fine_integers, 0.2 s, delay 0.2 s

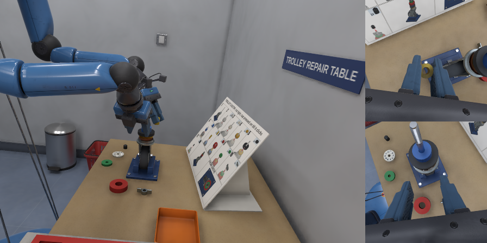R 481 -93 199, 24 52 -82, 91 -42 0, 46. L 564 74 178, 42 -38 -82, -67 -75 0, 20. Base. Camera 421 -837 499, 24 91 -33, 97 -22 12
48080,-9333,19906,-22949,-14655,-7217,4555,56379,7351,17826,26235,-9968,8210,2000,0,0,0

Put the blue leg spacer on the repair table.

50962,-3603,19274,-22928,-14655,-7189,4554,57327,9324,8587,27675,-7192,8737,0,-4,-4,0
